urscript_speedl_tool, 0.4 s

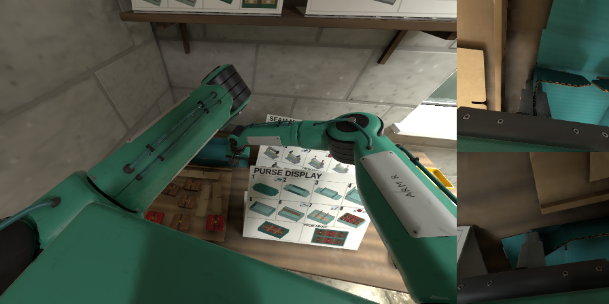R 44 639 477, 1 100 6, -99 0 16, 0. L -224 645 509, 1 100 7, 15 -7 99, 2. Base. Head 17 49. Camera 1525, 0 75 66, 100 0 0

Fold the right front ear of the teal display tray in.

speedl(in_tool([-0.067, 0.053, 0.004, -0.05, -0.06, 0.00]), a=5) # right
rq_move(255) # right
speedl(in_tool([0.000, 0.000, 0.000, 0.00, 0.00, 0.00]), a=5) # left
rq_move(255) # left
set_base([0.000, 0.000, 0.000])
set_head([0.00, 0.00])
